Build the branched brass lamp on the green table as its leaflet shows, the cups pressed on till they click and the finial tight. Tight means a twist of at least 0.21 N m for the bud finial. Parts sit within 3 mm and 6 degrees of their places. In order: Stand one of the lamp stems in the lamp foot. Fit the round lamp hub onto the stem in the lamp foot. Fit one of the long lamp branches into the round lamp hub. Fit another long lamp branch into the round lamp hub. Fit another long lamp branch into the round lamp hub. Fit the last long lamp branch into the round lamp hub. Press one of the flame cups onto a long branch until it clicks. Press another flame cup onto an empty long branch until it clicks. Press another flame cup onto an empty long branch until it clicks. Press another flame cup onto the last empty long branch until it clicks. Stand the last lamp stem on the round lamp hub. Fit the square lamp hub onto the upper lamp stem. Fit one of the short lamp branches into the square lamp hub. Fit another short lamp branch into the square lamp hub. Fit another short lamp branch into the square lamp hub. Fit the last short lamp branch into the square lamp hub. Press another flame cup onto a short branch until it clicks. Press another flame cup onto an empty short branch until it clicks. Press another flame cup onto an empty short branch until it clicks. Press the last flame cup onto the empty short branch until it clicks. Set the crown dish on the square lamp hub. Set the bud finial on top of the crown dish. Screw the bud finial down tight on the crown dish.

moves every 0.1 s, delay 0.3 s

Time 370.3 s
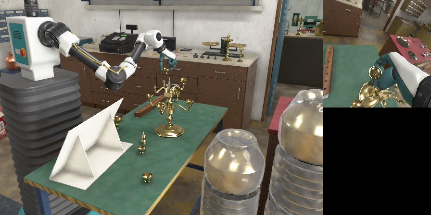C521 R506593642490597521592501540038t516519624i524572625m506572625r490543556l478542551e440588571

R498503496
hold
hold
hold
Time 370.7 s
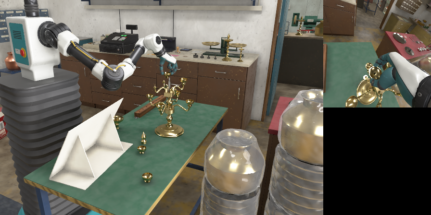C521 R507598636491597521594501535038t516519624i524572625m506572625r490543556l478542551e439583557

hold
R490499502
R483500507499500499500t500520496i498490498m501490497
R484505508499500498500
R490511506499500498500
R496512501
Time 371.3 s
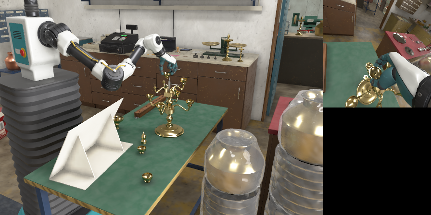C521 R505598637491597521594501535038t516519624i524572625m506572625r490543556l478542551e438586559

R500508498
R501504496
R500504497
R499504497
